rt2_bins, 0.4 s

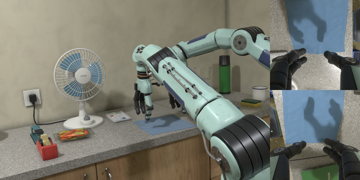R 784 -118 75, 14 -2 -99, 98 -11 14, 55, tips 0 -40 176, 15 38 178, -15 38 178. L 806 76 76, 14 -2 -99, -98 12 -14, 55, tips 0 40 177, 15 -38 178, -15 -38 178. Camera -394 722 457, 88 -44 -19, -46 -88 -7

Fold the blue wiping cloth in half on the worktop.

0 128 130 112 129 131 128 162 128 128 128 128 128 128 128 128 128 128 127 112 128 131 128 162 128 128 128 128 128 128 128 128 128
